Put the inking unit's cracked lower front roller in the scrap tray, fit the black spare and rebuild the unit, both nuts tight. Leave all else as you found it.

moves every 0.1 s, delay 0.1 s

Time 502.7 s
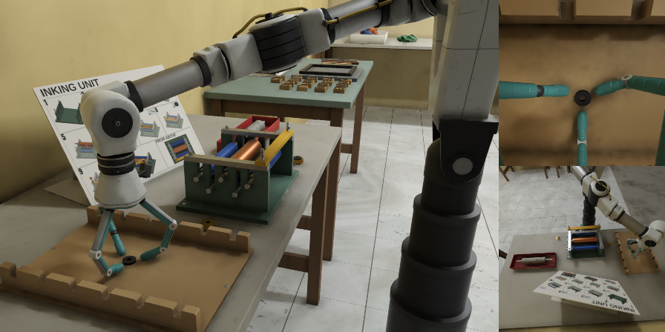C521 R447619415500600500566500425040t500474667i523513667m477514667e516523467

hold
Rt500502501i498499500m502499500
Rt500504501i496497500m504497500
Rt500504500
Rt500505500i496497500m504498500
Rt500502499i498499499m502499499
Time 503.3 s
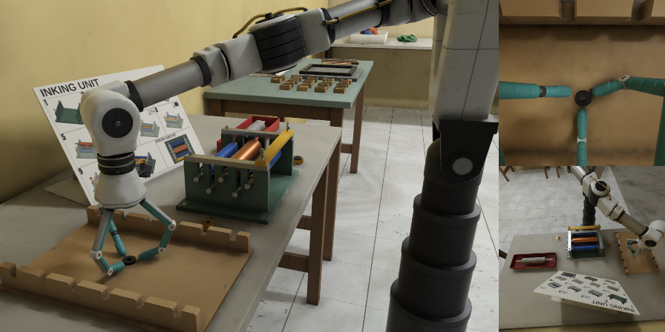C521 R447618415500600500566500425032t500478667i519511667m480511667e516523467

Rt500504499i495498498m505498498
Rt500504499i495498498m505497498
Rt500503499
Rt500498502i502501502m498501502
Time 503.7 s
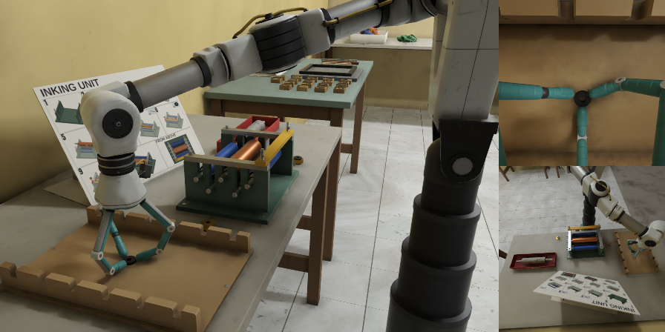C521 R447619415500600500566500425021t500483666i514509666m485508666e516523467

hold
hold
Rt500497502
R501500502
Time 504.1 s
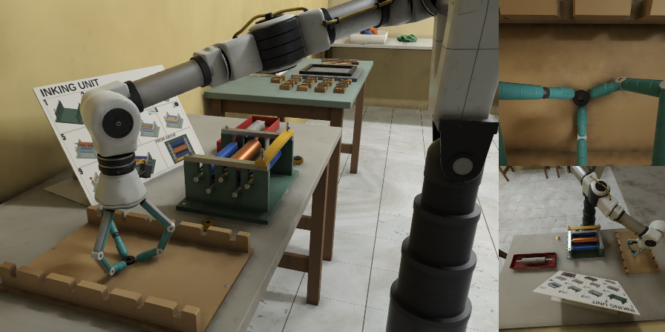C521 R447619415500600500566500425025t500482667i517510668m483510668e516523467

R502500504t500497502
R504499507
R506499510
R508499511
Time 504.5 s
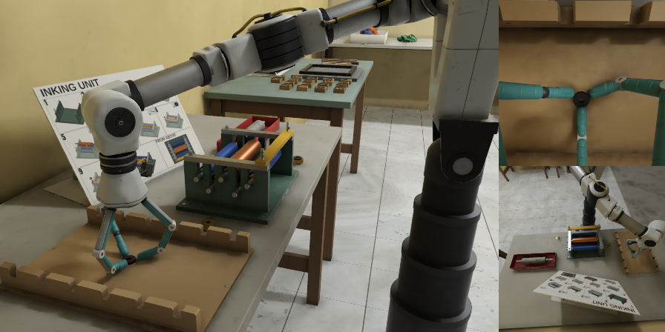C521 R447618416500600500566500425027t500480668i517510668m483510668e515523471

R509500512
R509500512
R508500512500500499500
R507500510
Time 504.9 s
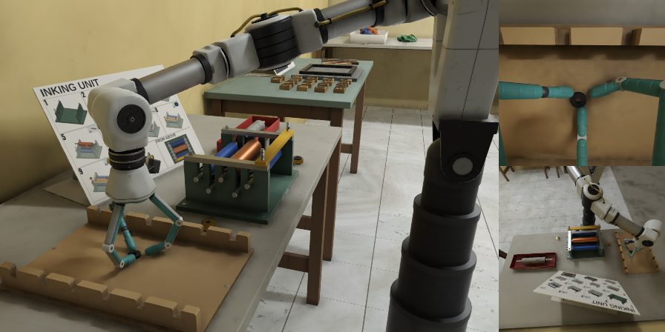C521 R450618421500600500566500425027t500480668i517510668m483510668e514523480

R505500507t500499501
R504500504
hold
hold
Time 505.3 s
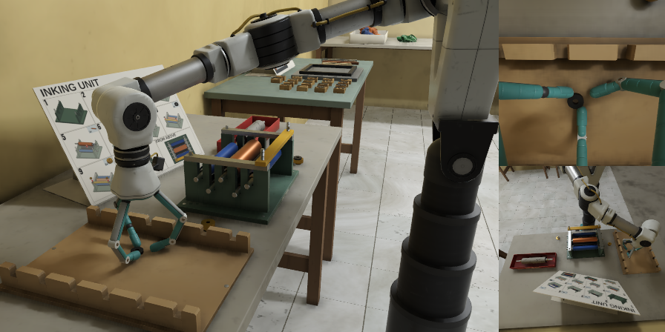C521 R451618423501600500566500425027t500480668i517510668m483510668e514523483

Rt500500501
hold
hold
R501499500t500494500i504502500m496502500
R500499500t500493500
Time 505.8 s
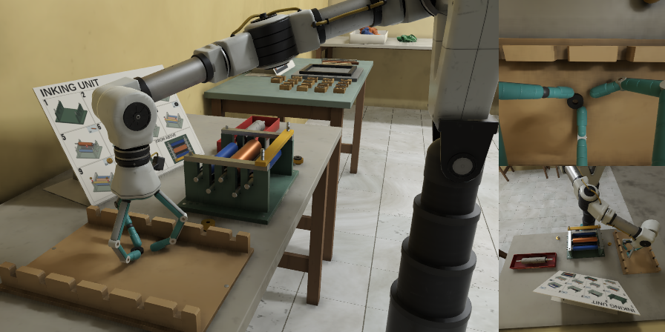C521 R451618423501600500566500425028t500480668i517510668m482510668e514523483

R497498499t500493500
R495498498
R494499497t500500499
R494500498t500502500
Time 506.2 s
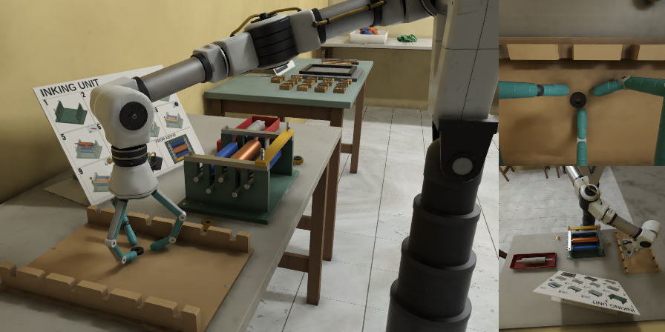C521 R450618423501600500566499425037t500473668i521512668m479512668e514523481

R496501498t500503500
R499502499
R500502499
R501502499
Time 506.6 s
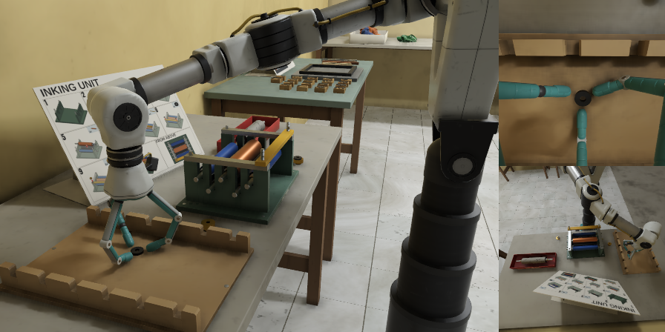C521 R448618423501600500566500425035t500476667i521512668m479512668e514523479

hold
hold
Rt500504501i496497500m505498500
hold
Rt500504501i496498500m504498500
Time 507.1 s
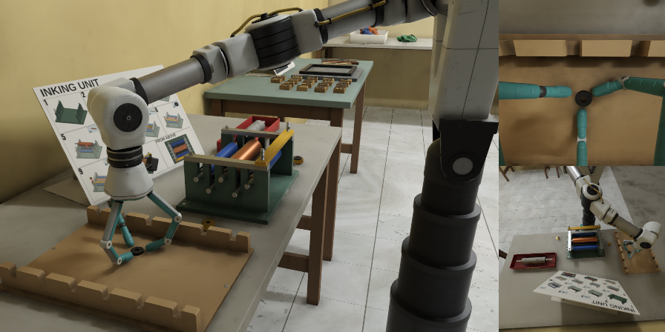C521 R448619423501600500566500425028t500480667i518510668m483510668e514523479

Rt500504501i495498500m504497500
Rt500504501i495498500m504497500
Rt500504501i496498500m504497500
Rt500500501i499500499m501500499
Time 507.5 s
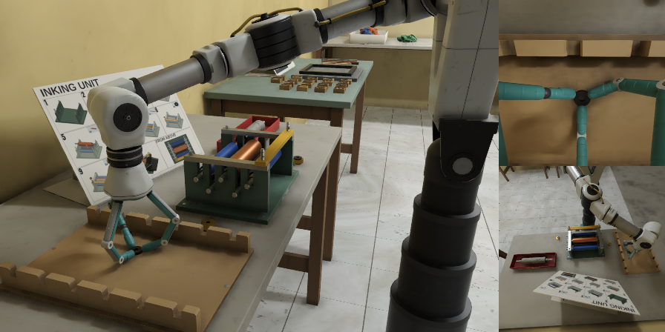C521 R448618423501600500566500425020t500484667i514508668m486508668e514523479

Rt500502499i497498498m504498498
Rt500503498i495497497m505498497
hold
R502500499t500503499
R502499499
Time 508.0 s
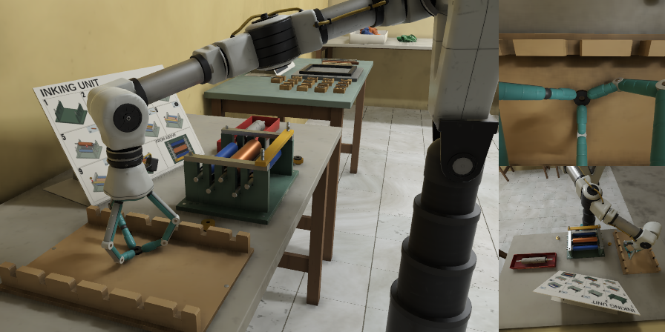C521 R448619423501600500566500425018t500485666i514508667m487508667e514523479

R502482499
R503452497
R511445513t500502499i495498498m504498498
R524469542
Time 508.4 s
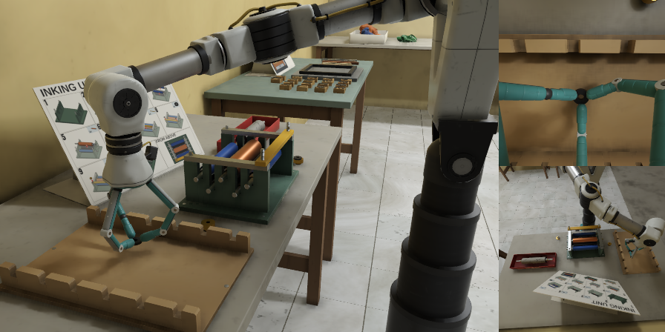C521 R449606423500600500566500425016t500485666i513507667m487507667e512517485

R529501558
R520519542
R508521515
hold
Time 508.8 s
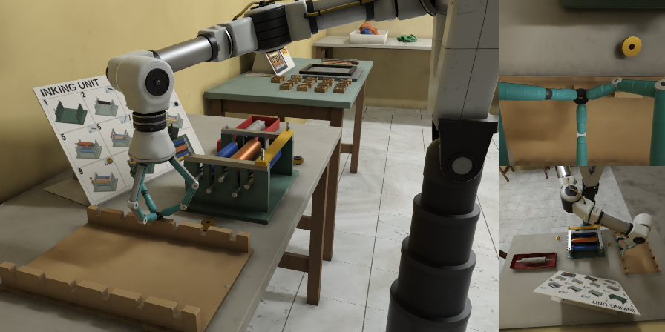C521 R456609438500600499566500425016t500486665i513507666m487507666e514518505

R500508496
hold
hold
hold
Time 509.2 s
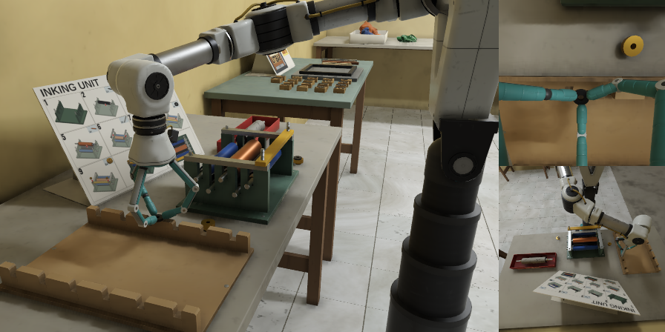C521 R456609437500600500566500425016t500486665i512507666m487507666e514518503

R501499499t500501501i496497499m504498499
R501491499t500500502i497498500m503498500
R500483499i498498500m502499500
R500477499i499499500
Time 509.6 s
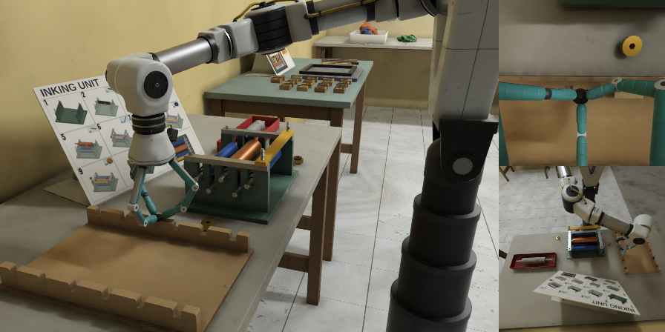C521 R456607437501600500566500425016t500484667i512506667m487507667e513517504

R500482499
Rm501500500
hold
Ri500501500
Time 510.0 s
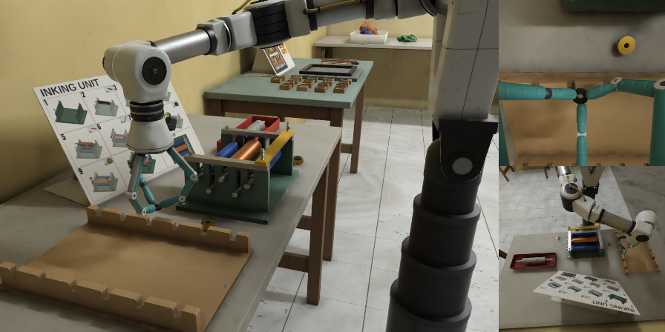C521 R456603437501600500566499425016t500485667i512506667m488507667e513515504

Rm500499500
hold
Ri499499500
Ri499499500m501500500
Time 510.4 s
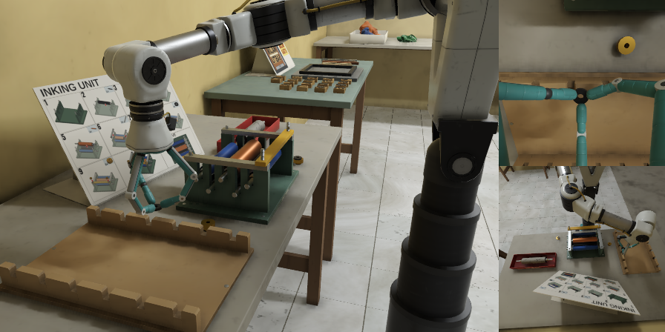C521 R456602437501600500566499425016t500485667i512507667m487507667e513515504

hold
hold
R501507500
R501514501
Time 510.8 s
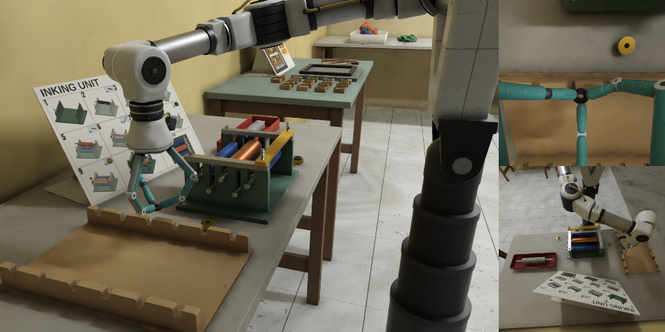C521 R456604437501600500566500425016t500485667i512507668m488507667e513515504

R502518502
R502515502
R502510501
R501506500
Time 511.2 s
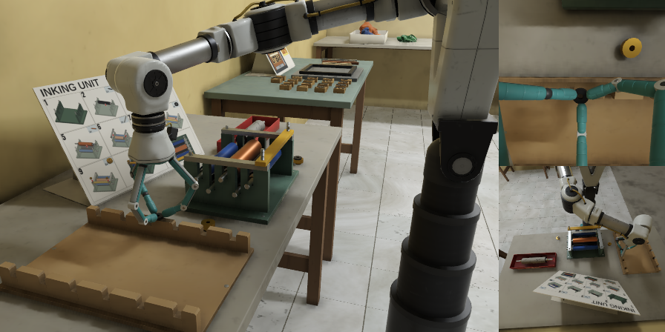C521 R456608438501600500566499425016t500485666i512507668m488507667e514518504

R501504500t500500501
hold
Rt500499501
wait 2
R501502500
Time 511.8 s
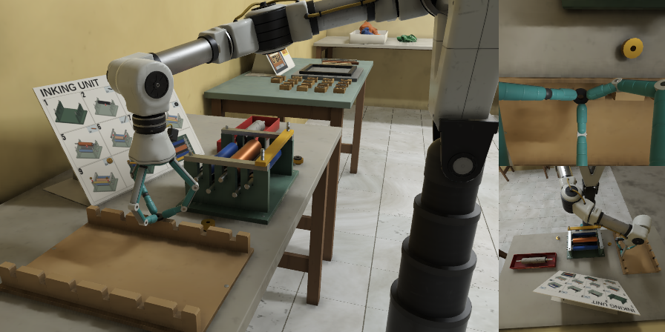C521 R456609438501600500566500425016t500485666i512507667m487507667e514518504

R501501500
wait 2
Rt500500501i499500500
Rt500500499i499500500m501500500
Rt500499500i501501500m499501500
R501501500t500498500i502501500m498501500
Rt500497500i503501500m497502500
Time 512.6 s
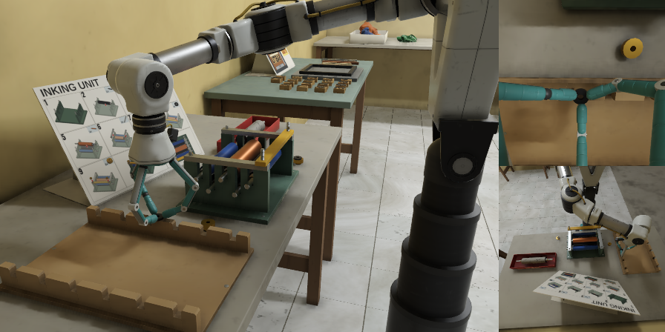C521 R456609438501600500566500425018t500485665i513508667m487508667e514518504

Rt500496501i503502500m497502500
Rt500490501i508504500m493504500
Rt500491501i507504500
Rt500495501
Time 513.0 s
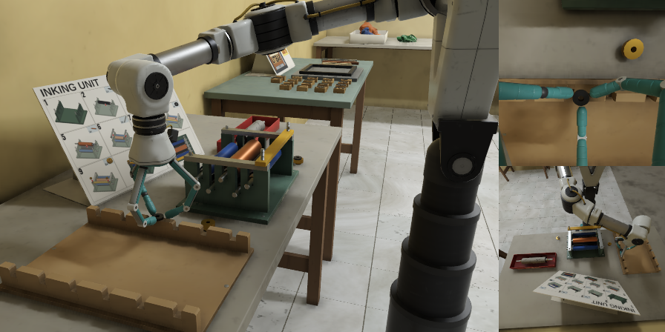C521 R456609438501600500566499425036t500474667i521512667m479512667e514518504

Rm498501500
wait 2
R500499500
R499500501
R499502501
R500503500
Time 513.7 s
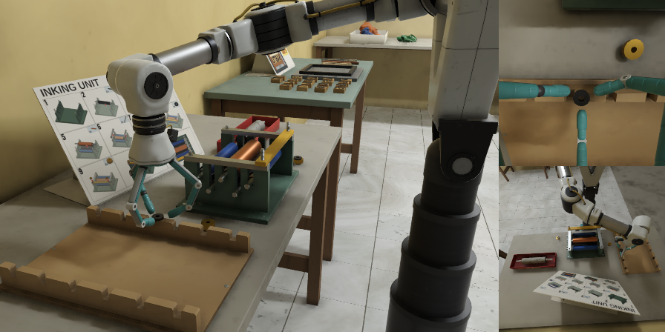C521 R456609439501600500566499425038t500475667i522512667m478513667e514518505

hold
hold
hold
R502500499
R502500500
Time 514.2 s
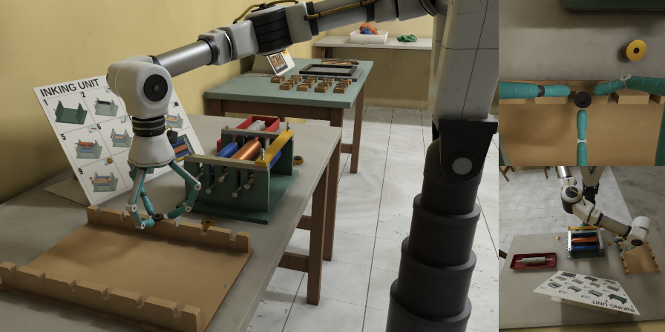C521 R456610439501600500566499425038t500475667i522512667m478513667e514519504

hold
hold
hold
Rt500502500i498499500m502499500
Rt500505500i496498500m504498500
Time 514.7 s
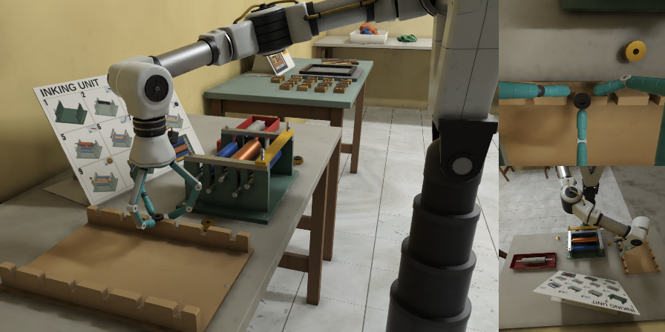C521 R456610439501600500566499425037t500475667i522512667m479512667e514519505

Ri496498500
Rt500505500i496498500m504498500
Rt500505500i496498500m504498500
Ri496498500m504498500
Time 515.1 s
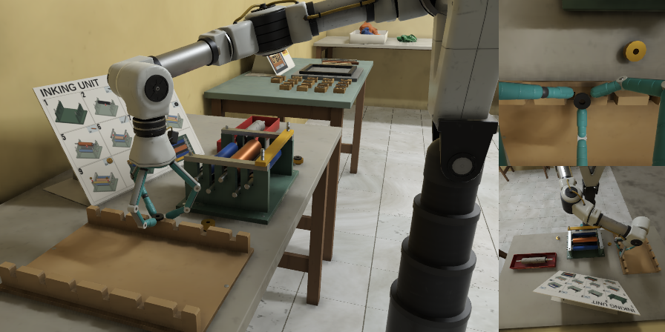C521 R456610439501600500566499425025t500482667i517510667m484510667e514519505

Rt500505500i496498500m504498500
Rt500505500i496498500m504497500
Rt500501499i498499499m501499499
R501499499t500502498i495497497m504497497
Rt500502497
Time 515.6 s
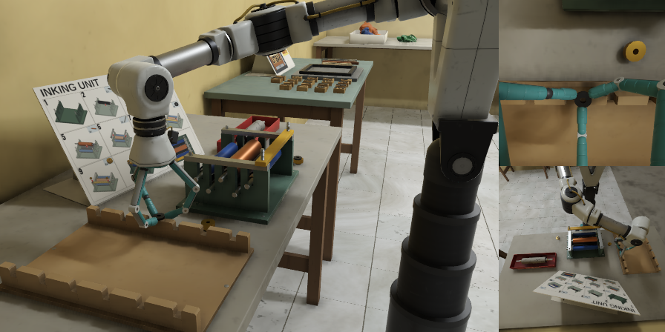C521 R456610439501600500566499425020t500485667i515509668m486508668e514519505

Rm504498498
hold
hold
R501496499
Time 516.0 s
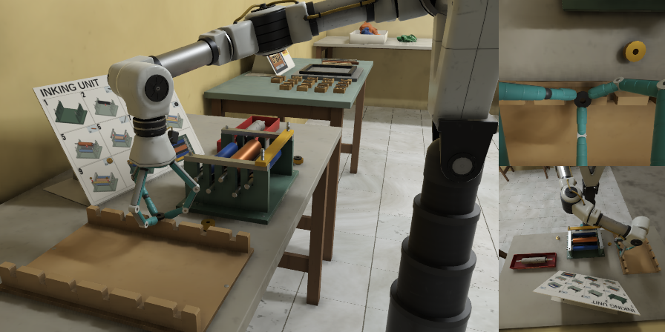C521 R456610439501600500566499425019t500485666i514508667m486508667e514519505

R500494498
R500494497
R500496495
R500498496
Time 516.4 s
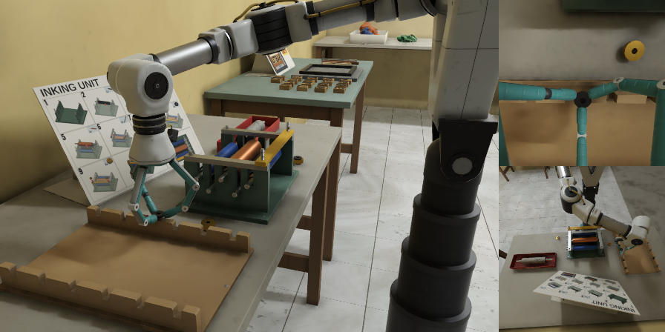C521 R456609439501600500566499425019t500485666i514508667m486508667e514518504

hold
hold
hold
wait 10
R502494500
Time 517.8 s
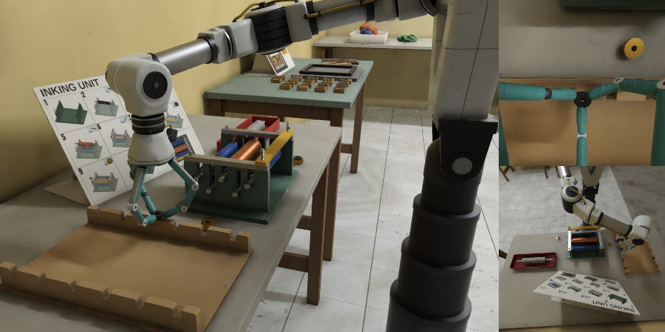C521 R456609438501600500566499425019t500485666i514508667m486508667e514518504

R503488501
R505479502t500502500i495498497m504499499
R507473502
R509466503
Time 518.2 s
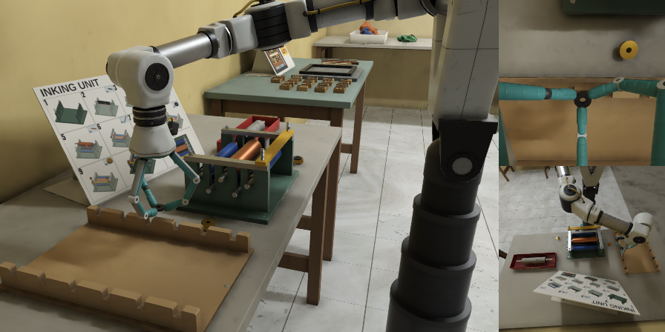C521 R457603439501600500566500425019t500485667i514508667m486508667e513515507

R512462505
R520462508
R529466510
R536471513
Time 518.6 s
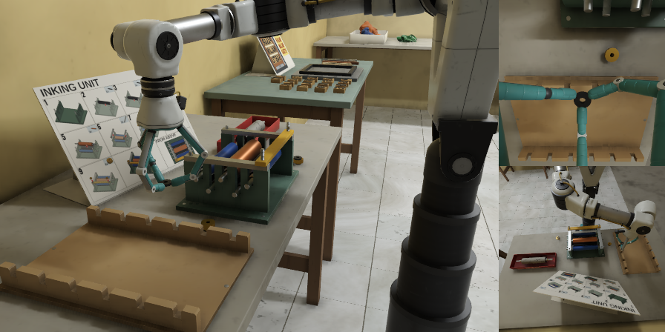C521 R464590442500600500566500425019t500485667i514508666m486508667e514508515

R539474516
R541476517e510486534
R543477518
R543478518
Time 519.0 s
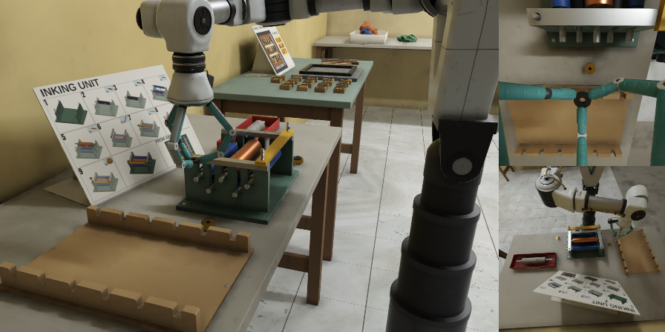C521 R478581448500600500566500425019t500485667i514508666m486508667e518503528

R543480518
R542484518
R542488518
R539493518
